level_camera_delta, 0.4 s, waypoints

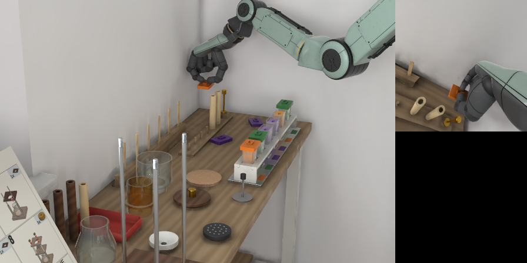R 31 564 1900, -3 100 2, -89 -4 46, 1, tips 23 41 128, 25 69 131, 8 54 78, -14 51 69. Base. Camera 681, 0 35 94, 100 -1 0

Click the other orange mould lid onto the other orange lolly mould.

R508470494500500500499t501503499i500497499m500499501r500500500 B500500500
